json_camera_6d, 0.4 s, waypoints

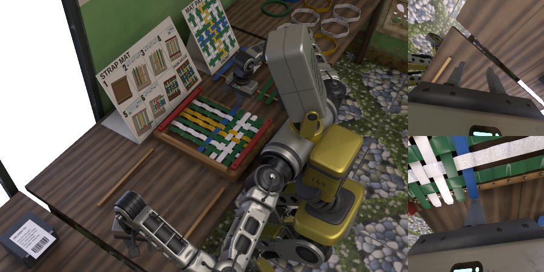R 138 -125 1633, 0 66 75, -84 -42 36, 0. L -180 307 1187, 0 65 76, -99 -8 7, 50. Base. Camera 1206, 0 -65 -76
{"right": {"position": [0.138, -0.125, 1.633], "rotation": [-0.549, 0.629, -0.550, -0.836, -0.417, 0.358], "gripper": 0.000}, "left": {"position": [-0.180, 0.307, 1.187], "rotation": [-0.111, 0.755, -0.646, -0.994, -0.083, 0.074], "gripper": 0.050}, "base": [0.000, 0.000, 0.000]}

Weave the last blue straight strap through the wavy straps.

{"right": {"position": [0.167, -0.236, 1.728], "rotation": [-0.550, 0.629, -0.550, -0.835, -0.417, 0.358], "gripper": 0.025}, "left": {"position": [-0.180, 0.307, 1.187], "rotation": [-0.111, 0.755, -0.647, -0.994, -0.083, 0.074], "gripper": 0.050}, "base": [0.000, 0.000, 0.000]}
